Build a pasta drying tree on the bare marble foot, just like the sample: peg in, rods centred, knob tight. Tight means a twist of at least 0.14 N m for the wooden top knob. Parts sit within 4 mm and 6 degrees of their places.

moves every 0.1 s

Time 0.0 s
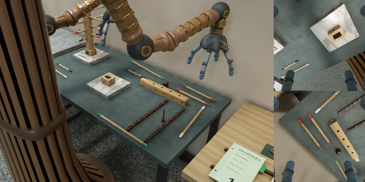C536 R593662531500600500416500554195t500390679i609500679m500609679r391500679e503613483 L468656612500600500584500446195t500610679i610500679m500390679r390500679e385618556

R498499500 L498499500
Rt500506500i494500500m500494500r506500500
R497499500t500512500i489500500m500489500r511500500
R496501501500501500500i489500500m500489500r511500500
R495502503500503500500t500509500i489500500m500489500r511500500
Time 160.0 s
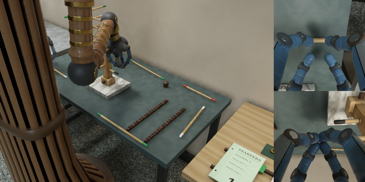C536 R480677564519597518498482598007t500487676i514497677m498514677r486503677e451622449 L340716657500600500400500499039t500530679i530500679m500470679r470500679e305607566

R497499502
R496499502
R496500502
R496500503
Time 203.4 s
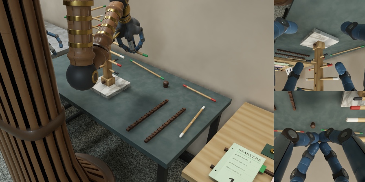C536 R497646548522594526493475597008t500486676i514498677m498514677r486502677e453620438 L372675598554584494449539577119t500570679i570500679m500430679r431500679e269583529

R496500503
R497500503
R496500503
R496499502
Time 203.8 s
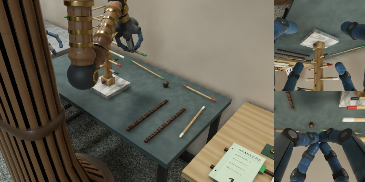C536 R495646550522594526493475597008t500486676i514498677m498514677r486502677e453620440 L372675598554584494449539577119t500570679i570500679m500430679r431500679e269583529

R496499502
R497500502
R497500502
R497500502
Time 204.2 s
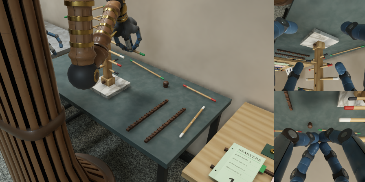C536 R493646552522594526493475597008t500486676i514498677m498514677r486502677e453620441 L372675598554584494449539577119t500570679i570500679m500430679r431500679e269583529

R497500502
R496499503
R496499503
R496500502
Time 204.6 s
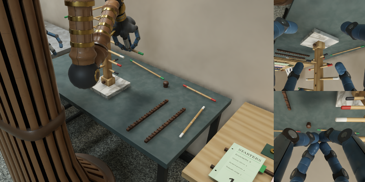C536 R491645553522594526493475597008t500486676i514498677m498514677r486502677e453621442 L372675598554584494449539577119t500570679i570500679m500430679r431500679e269583529

R496500502
R496499503
R496499503
R496500502
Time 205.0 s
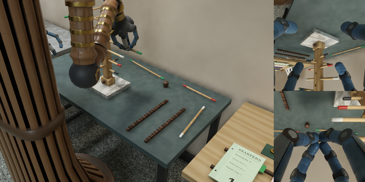C536 R489645555522594526493475597008t500486676i514498677m498514677r486502677e454621444 L372675598554584494449539577119t500570679i570500679m500430679r431500679e269583529

R496500502
R497499502
R497499502
R496499502
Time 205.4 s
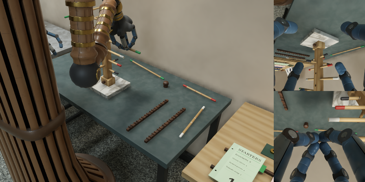C536 R488645557522594526493475597008t500486676i514498677m498514677r486502677e454621445 L372675598554584494449539577119t500570679i570500679m500430679r431500679e269583529

R496499502
R496499503
R496500503
R496500503
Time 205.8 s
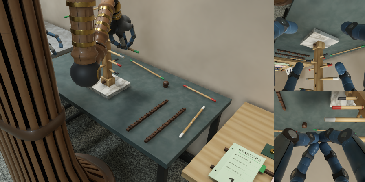C536 R486645559522594526493475597008t500486676i514498677m498514677r486502677e454622447 L372675598554584494449539577119t500570679i570500679m500430679r431500679e269583529

R496500502
R496500502
R496500502
R497500502
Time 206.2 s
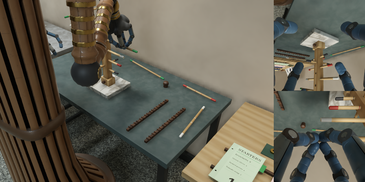C536 R484646560522594526493475597008t500486676i514498677m498514677r486502677e454622448 L372675598554584494449539577119t500570679i570500679m500430679r431500679e269583529

R496499503
R496499503
R496500503
R496500503
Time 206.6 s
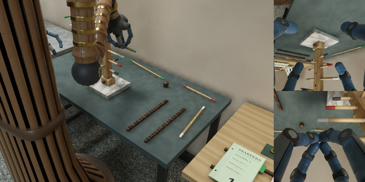C536 R482646562522594526493475597008t500486676i514498677m498514677r486502677e455622450 L372675598554584493449539577119t500570679i570500679m500430679r431500679e269583529

R496499502
R496498501
R496499502
R496500502
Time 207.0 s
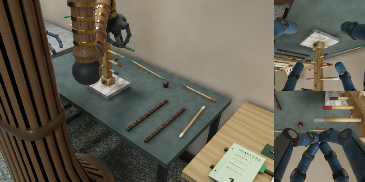C536 R480645564522594526493475597008t500486676i514498677m498514677r486502677e455623451 L372675598554584494449539577119t500570679i570500679m500430679r431500679e269583529

R496500502
R496500502
R496500502
R496500503
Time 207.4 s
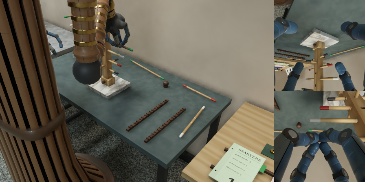C536 R478646565522594526493475597008t500486676i514498677m498514677r486502677e455623452 L372675598554584493449539577119t500570679i570500679m500430679r431500679e269583529

R496499503
R496500502
R496500502
R496500502
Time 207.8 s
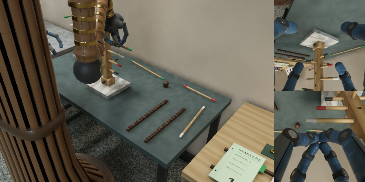C536 R476646567522594526493475597008t500486676i514498677m498514677r486502677e455623454 L372675598554584493449539577119t500570679i570500679m500430679r431500679e269583529

R496500502
R496500502
R496499502
R497499502
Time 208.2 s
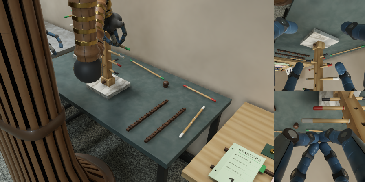C536 R474646569522594526493475597008t500486676i513498677m498514677r486502677e455623456 L372675598554584493449539577119t500570679i570500679m500430679r431500679e269583529

R497499503
R496499503
R497499501
R499499500
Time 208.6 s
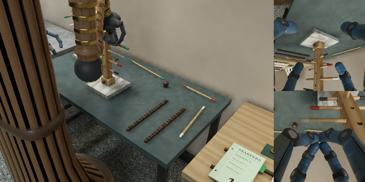C536 R473646570522594526493475597008t500486676i514498677m498514677r486502677e455623457 L372675598554584493449539577119t500570679i570500679m500430679r431500679e269583529

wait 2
R500500498m502490494
Rt500502499i494502496m502493496r507498496
Rt500495501i503502499m502503499r497498499
Rt500488503i512502502m502511502r489498502
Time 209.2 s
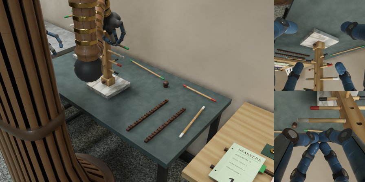C536 R473646570522594526493475597009t500486676i514498676m498514676r486502676e455623458 L372675598554584493449539577119t500570679i570500679m500430679r431500679e269583529

Rt500486503i514502503m502514503r486498503
Rt500489502i513502503m501513503r488499503
Rt500496500i506501501m500506501r494500501
hold
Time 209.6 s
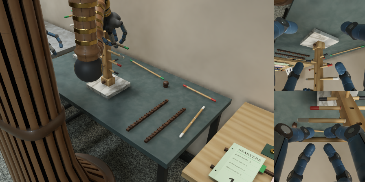C536 R473646570522594526493475597037t500472679i528500679m500528679r473500679e455623458 L372675598554584493449539577119t500570679i570500679m500430679r431500679e269583529

hold
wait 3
R500498498
R500497497
R500496497
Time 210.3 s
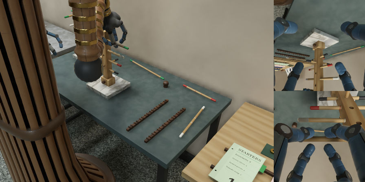C536 R473645570522594526493475597036t500472679i528500679m500528679r472500679e455623457 L372675598554584493449539577119t500570679i570500679m500430679r431500679e269583529

R501494497
R501491497
R503488498
R506486501
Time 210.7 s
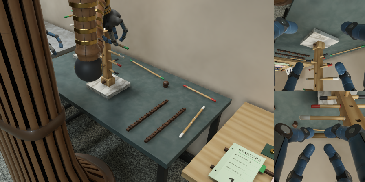C536 R473641569522594526492475596036t500472679i528500679m500528679r472500679e455624459 L372675598554584493449539577119t500570679i570500679m500430679r431500679e269583529

R511486506
R516487512
R521491518
R524494523
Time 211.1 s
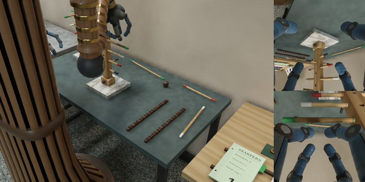C536 R480636575522594526492475597036t500472679i528500679m500528679r472500679e456624468 L372675598554584494449539577119t500570679i570500679m500430679r431500679e269583529

R526497527
R528500529500500500500
R526504531499500502500
R525507534498500504500
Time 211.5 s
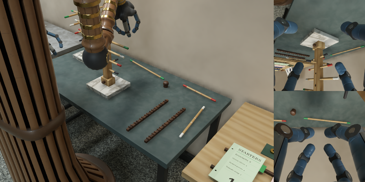C536 R491637588521595525493476597036t500472679i528500679m500528679r472500679e460623483 L372675598554584494449539577119t500570679i570500679m500430679r431500679e269583529

R523511533496499507500
R520515530495499509500
R516519528494498511500
R511522527493498512500
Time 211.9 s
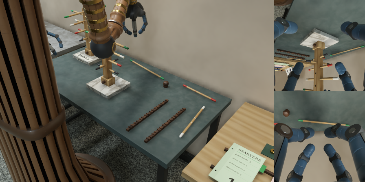C536 R499644602507598516494484599036t500472679i528500679m500528679r472500679e465619501 L372675598554584494449539577119t500570679i570500679m500430679r431500679e269583529

R506526523492498513500
R501531519492498513500
R498534516492499513500
R495536514492499513500
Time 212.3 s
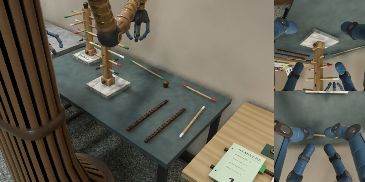C536 R500657612487599503493496600036t500472679i528500679m500528679r472500679e471612516 L372675598554584494449539577119t500570679i570500679m500430679r431500679e269583528

R491538511493498512500
R488540508494499511500e504487523
R485540503494499510500
R482538500495499509500
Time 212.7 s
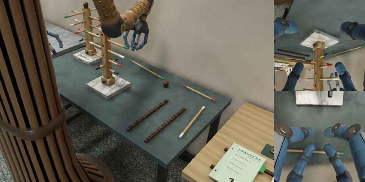C536 R494675616470595491491506599036t500472679i528500679m500528679r472500679e474606526 L372675598554584494449539577119t500570679i570500679m500430679r431500679e269583528

R483533497496499507500
R485527495497499506500
R487519492498500504500
R490512491
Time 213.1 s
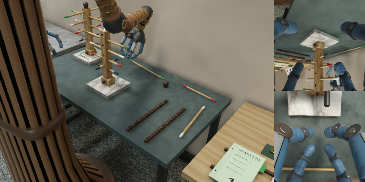C536 R487687614461591485489512599036t500472679i528500679m500528679r472500679e475604530 L372675598554584494449539577119t500570679i570500679m500430679r431500679e269583528

R491508490
R493504490
R494502490500500501500
R495500492
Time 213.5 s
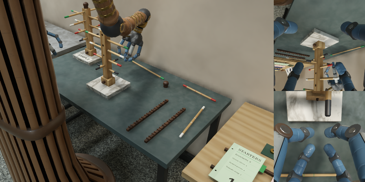C536 R484689611461591485489511599036t500472679i528500679m500528679r472500679e473607526 L372675598554584494449539577119t500570679i570500679m500430679r431500679e269583528

R496500493
R497499495
R497499496
R498499497
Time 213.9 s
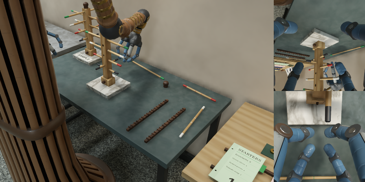C536 R482690609460591485489511599036t500472679i528500679m500528679r472500679e472608524 L372675598554584493449539577119t500570679i570500679m500430679r431500679e269583528

hold
hold
hold
R500499498
R499499498
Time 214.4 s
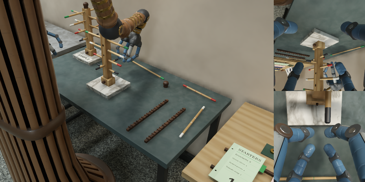C536 R482690609460591485489511599036t500472679i528500679m500528679r472500679e471608524 L372675598554584493449539577119t500570679i570500679m500430679r431500679e269583528

R498500497
R498499496
R498499496
R498499496
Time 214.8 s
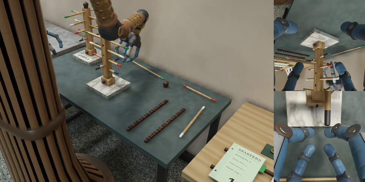C536 R481690608460591485489511599036t500472679i528500679m500528679r472500679e471609522 L372675598554584493449539577119t500570679i570500679m500430679r431500679e269583528

R498500496
R498500496
R498499497
hold
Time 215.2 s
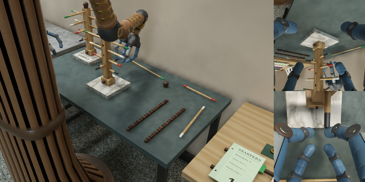C536 R480690607460591485489511599036t500472679i528500679m500528679r472500679e470610521 L372675598554584493449539577119t500570679i570500679m500430679r431500679e269583528

R500499498
hold
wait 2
R502499499
R505499501
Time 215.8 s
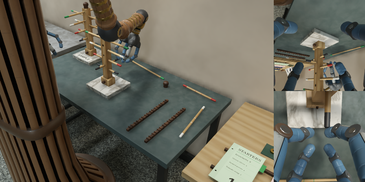C536 R480690607460591485489511599036t500472679i528500679m500528679r472500679e470610521 L372675598554584493449539577119t500570679i570500679m500430679r431500679e269583528

R509499503
R515499505501500499500
R522498505501500498500
R529497504501501497500
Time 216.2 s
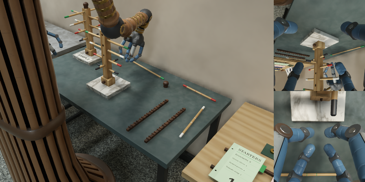C536 R488689609462591486489511599036t500472679i528500679m500528679r472500679e473608524 L372675598554584493449539577119t500570679i570500679m500430679r431500679e269583528

R536496504501501496500
R541496501502501494500
R545497498502502493500
R547499493502502493500
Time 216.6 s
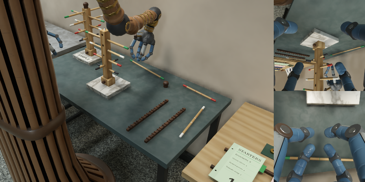C536 R507688610469594489493509599036t500472679i528500679m500528679r472500679e480605527 L372675598554584493449539577119t500570679i570500679m500430679r431500679e269583528

R548499488502502492500
R547499485502502492500
R545499483502502492500
R545500482502502493500
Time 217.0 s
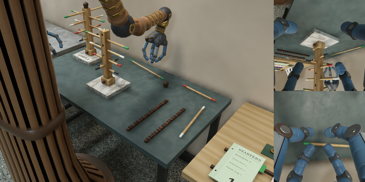C536 R528689604479597492497507600036t500472679i528500679m500528679r472500679e485605523 L372675598554584493449539577119t500570679i570500679m500430679r431500679e269583528

R546501480502502493500
R545501478502501493500
R543502477502501494500
R542501475502502494500
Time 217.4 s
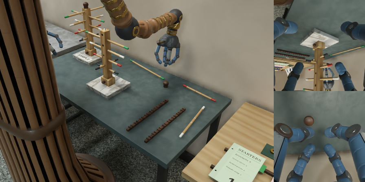C536 R548689594487599496499504600036t500472679i528500679m500528679r472500679e490607519 L372675598554584493449539577119t500570679i570500679m500430679r431500679e269583528

R542501474502502494500
R542500473502501495500
R543498474502501495500
R543499475501501495500
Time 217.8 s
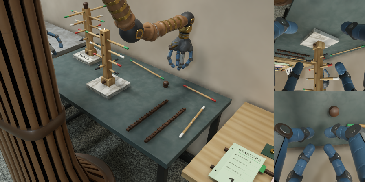C536 R567689583494600499501501600036t500472679i528500679m500528679r472500679e494607513 L372675598554584494449539577119t500570679i570500679m500430679r431500679e269583528

R542501475501501495500
R541502474501501496500e513496498
R539502473501501497500
R539501473
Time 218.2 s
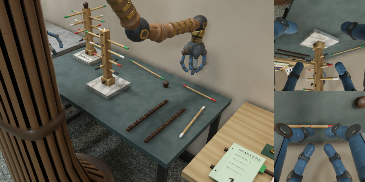C536 R585690572499600500503500600036t500472679i528500679m500528679r472500679e501606512 L372675598554584494449539577119t500570679i570500679m500430679r431500679e269583528

R541502471
R541503470500501499500
R540502470
R537500471500500499500
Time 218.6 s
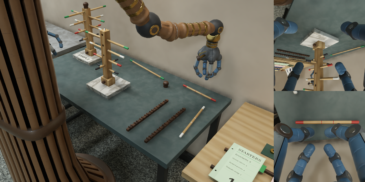C536 R603692559499600500503500600036t500472679i528500679m500528679r472500679e512600510 L373675598554584494449539577119t500570679i570500679m500430679r431500679e269583528

R533498474
R526498479
R520500484
R512501489
